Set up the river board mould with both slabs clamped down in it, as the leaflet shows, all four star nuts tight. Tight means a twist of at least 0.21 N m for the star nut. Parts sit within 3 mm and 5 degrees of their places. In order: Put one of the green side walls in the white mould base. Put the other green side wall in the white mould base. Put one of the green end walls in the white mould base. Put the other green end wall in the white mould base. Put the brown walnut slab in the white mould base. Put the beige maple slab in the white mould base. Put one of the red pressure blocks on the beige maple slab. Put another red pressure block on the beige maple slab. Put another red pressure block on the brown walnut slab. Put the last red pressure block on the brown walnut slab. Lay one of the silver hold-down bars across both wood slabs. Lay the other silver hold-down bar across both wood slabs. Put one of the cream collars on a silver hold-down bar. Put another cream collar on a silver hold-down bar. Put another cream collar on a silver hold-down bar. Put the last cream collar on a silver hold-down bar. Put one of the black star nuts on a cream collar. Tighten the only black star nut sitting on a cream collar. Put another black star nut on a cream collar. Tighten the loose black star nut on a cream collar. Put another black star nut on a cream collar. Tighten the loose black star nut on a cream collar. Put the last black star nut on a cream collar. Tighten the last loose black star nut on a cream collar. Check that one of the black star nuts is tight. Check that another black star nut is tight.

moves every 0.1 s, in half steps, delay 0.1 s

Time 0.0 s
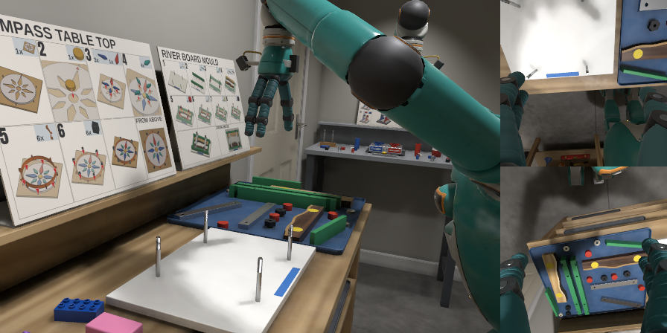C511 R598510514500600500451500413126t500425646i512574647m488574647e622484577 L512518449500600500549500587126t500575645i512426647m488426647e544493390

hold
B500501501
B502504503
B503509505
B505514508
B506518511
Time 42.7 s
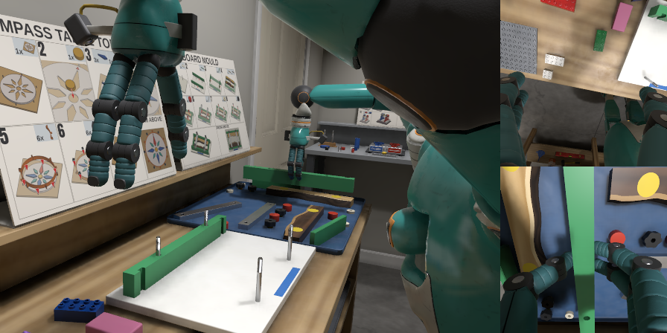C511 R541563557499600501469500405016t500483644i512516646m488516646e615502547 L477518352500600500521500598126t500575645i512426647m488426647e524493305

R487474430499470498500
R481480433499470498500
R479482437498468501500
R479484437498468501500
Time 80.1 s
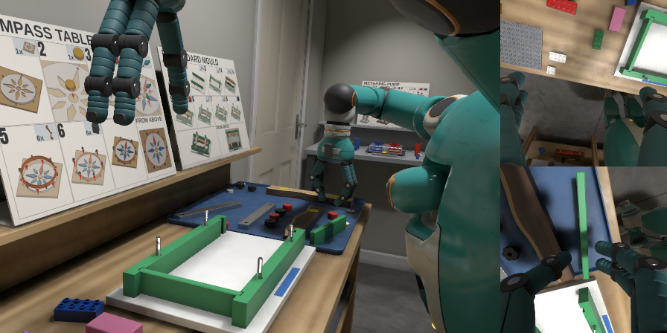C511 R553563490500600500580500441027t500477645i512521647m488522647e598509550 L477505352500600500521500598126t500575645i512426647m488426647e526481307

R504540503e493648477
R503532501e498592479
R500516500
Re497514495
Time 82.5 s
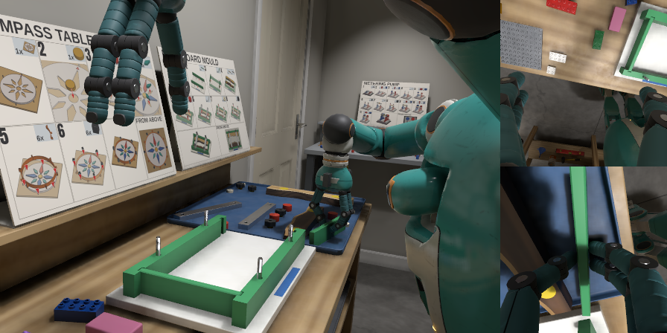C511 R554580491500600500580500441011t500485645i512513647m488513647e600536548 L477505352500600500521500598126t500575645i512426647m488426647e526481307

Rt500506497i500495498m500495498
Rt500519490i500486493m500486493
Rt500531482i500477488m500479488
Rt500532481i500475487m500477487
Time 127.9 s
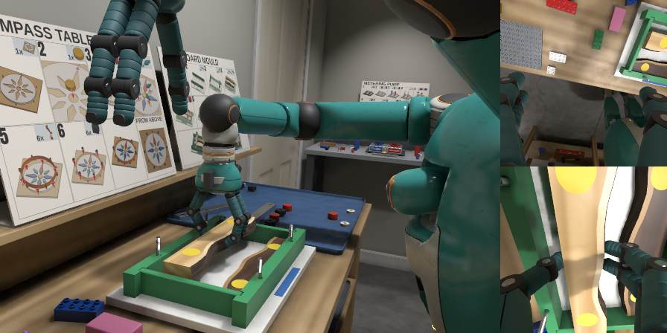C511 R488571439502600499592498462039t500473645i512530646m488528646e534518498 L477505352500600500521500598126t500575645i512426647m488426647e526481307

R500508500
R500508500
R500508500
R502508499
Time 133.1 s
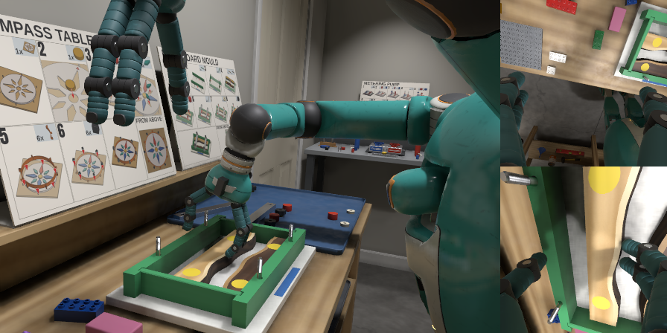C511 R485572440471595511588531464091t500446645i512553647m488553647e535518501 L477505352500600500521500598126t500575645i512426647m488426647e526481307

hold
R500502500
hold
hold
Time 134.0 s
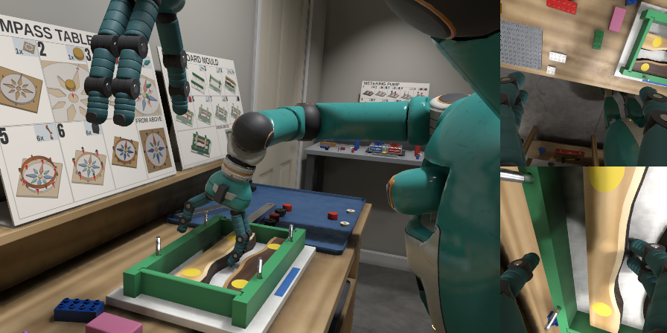C511 R484574440469594512587534465104t500439645i512559647m488560647e535519500 L477505352500600500521500598126t500575645i512426647m488426647e526481307

R493498504
R491498505
R488500504
R490502503
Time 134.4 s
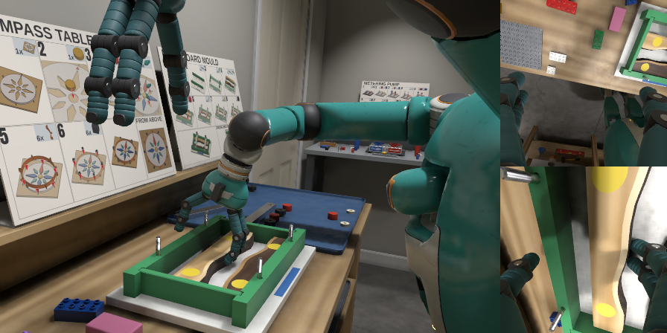C511 R482574441469594512587534465104t500439645i512561646m488560647e535519500 L477505352500600500521500598126t500575645i512426647m488426647e526481307

R492502502
R490502503
R491502505
R491500505
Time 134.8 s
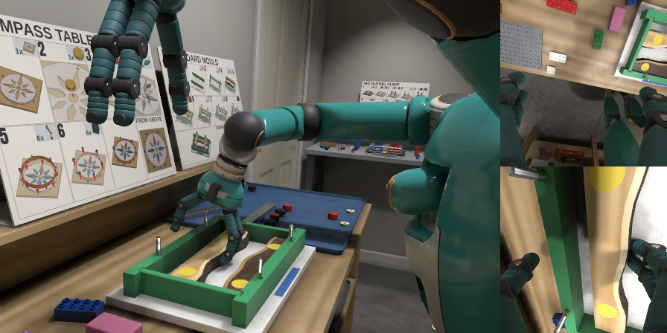C511 R480575442469594512587534465105t500439645i512560646m488560647e535519500 L477505352500600500521500598126t500575645i512426647m488426647e526481307

R491500505
R490500503
R490500503
R490500503
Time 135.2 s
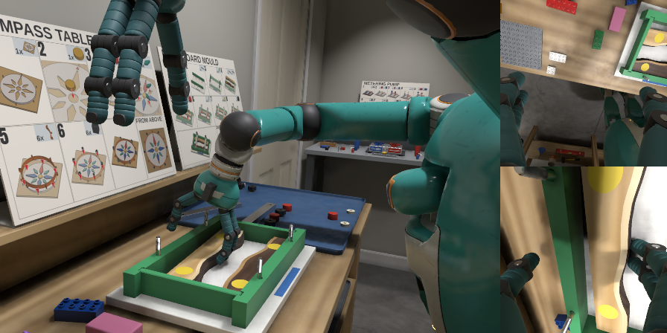C511 R478575443469594512587534465105t500439645i512560646m488560647e535519500 L477505352500600500521500598126t500575645i512426647m488426647e526481307

R492500502
R493500504
R495500503
R494500501i500499501
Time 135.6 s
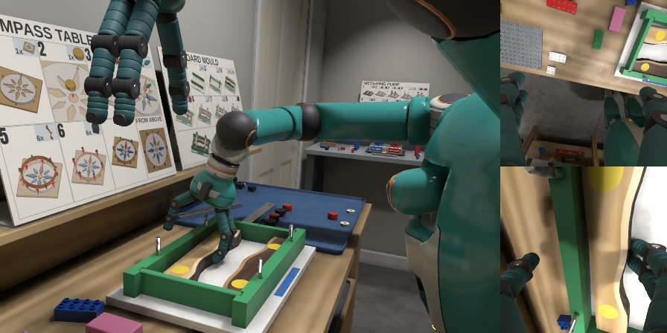C511 R476575443469594512587534465105t500439645i512561646m488560647e535519499 L477505352500600500521500598126t500575645i512426647m488426647e526481307

R496500500
R496500502i500498501
R496502502
R495502503i500498500
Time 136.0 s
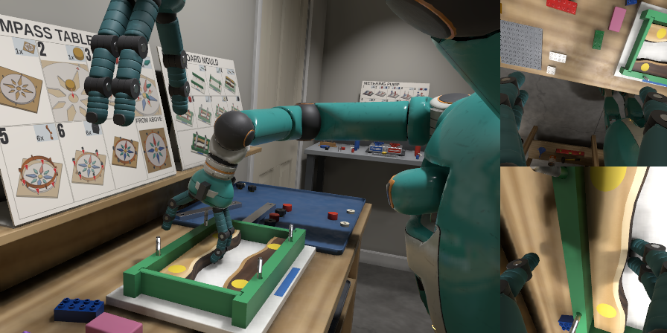C511 R476575444469594512587534465105t500439645i512561647m488560647e535519499 L477505352500600500521500598126t500575645i512426647m488426647e526481307

R495502503i500498500
hold
R496500502
R495500503i500497500
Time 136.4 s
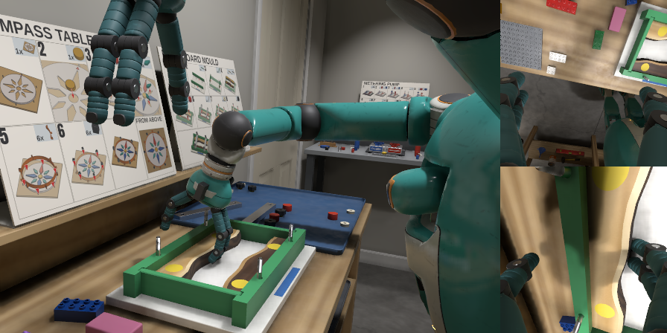C511 R475575444469594512587534465105t500439645i512561647m488560647e534519499 L477505352500600500521500598126t500575645i512426647m488426647e526481307

R495500503
R495502503
R493502504i500495501
Ri500494501m500498500
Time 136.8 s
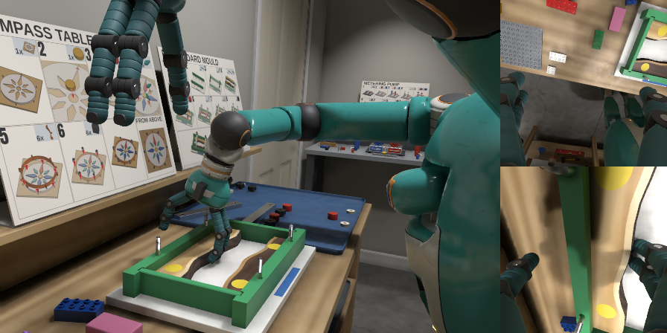C511 R474575444469594512588533465107t500439645i512563646m488562646e534519499 L477505352500600500521500598126t500575645i512426647m488426647e526481307

R500500500
Ri500492501m500497500
Ri500492501m500497500
Ri500492502
Rm500497501
hold
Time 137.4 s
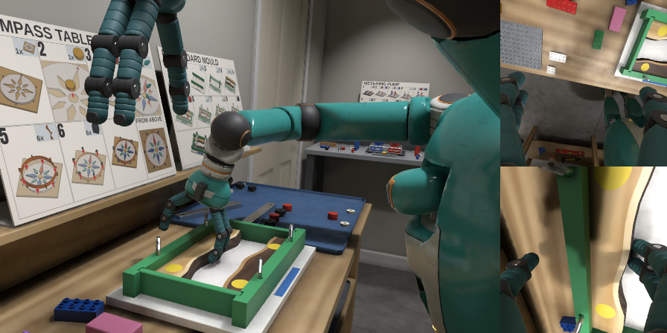C511 R474575444469594512588533465106t500439645i512561646m488560646e534519499 L477505352500600500521500598126t500575645i512426647m488426647e526481307

R501496502i500492502
R506492499
R511478499499500498500t500503501i500496501m500497501
R514460502498500492500t500506501i500496500m500496500
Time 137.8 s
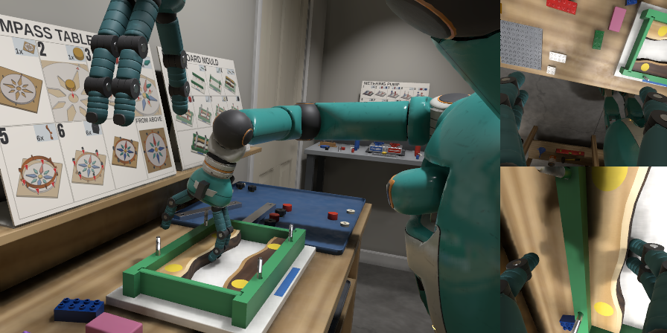C511 R475574444469594512587533465103t500439645i512557647m488558647e534519499 L477505352500600500521500598126t500575645i512426647m488426647e526481307

R521440505495500487500t500507501i500498500m500496500
R525424514493500481500t500507501i500497500m500496500
R524428535493498481500t500503499i500497499m500496499
R520454562494496483500t500501499
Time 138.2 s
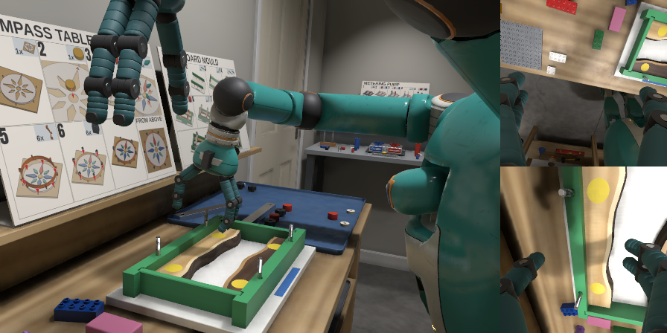C511 R480559446479597508591522464092t500446647i512554647m488554647e535512501 L477505351500600500521500598126t500575645i512426647m488426647e526481307

R517478581494496485500t500507499i500490499m500490499
R512494590496496488500t500509500i500496500m500495500
R510502594497496490500t500509500i500489500m500488500
R510506594498496492500t500507500i500495500m500494500
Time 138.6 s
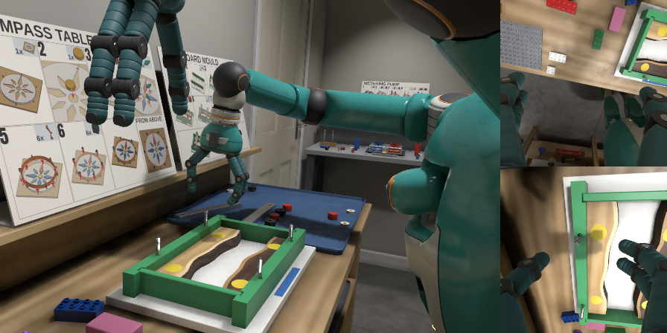C511 R484555464489599504593512466077t500453646i512547647m488547646e541510513 L477505352500600500521500598126t500575645i512426647m488426647e526481307

R510506594498496492500t500506500i500488500m500488500
R510504594498496492500t500505500i500495500m500495500e539494545
R511508591497496490500t500508500i500488500m500489500
R511514591498496492500t500511500i500495500m500495500
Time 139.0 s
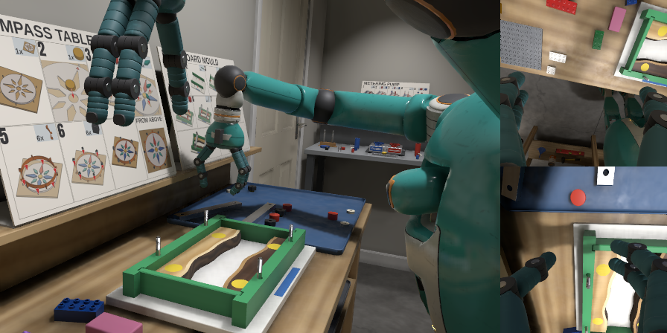C511 R486556485495600502595505469061t500460646i512538647m488537646e550510524 L477505352500600500521500598126t500575645i512426647m488426647e526481307

R507534575499496494500t500510500i500495500m500495500
R501562551498498496500t500505500i500495500m500495500
R500576527t500503499m500497500
R498568510t500514496i500488498m500488498
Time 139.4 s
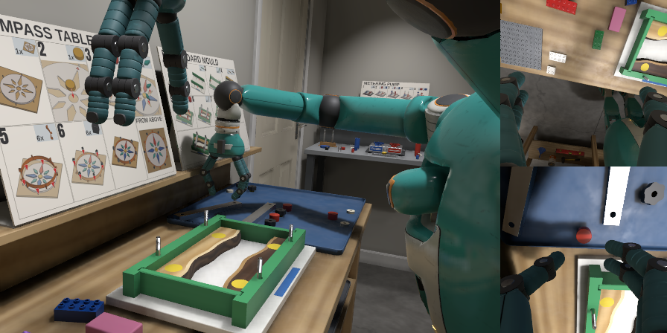C511 R488567499499600500596500471045t500469646i512531647m488530646e556513530 L477505352500600500521500598126t500575645i512426647m488426647e526481307

R498548501t500504500i500498500m500498500
R501530497t500512497i500491498m500491498
R501516497500500500500t500494502i500503501m500504501
hold
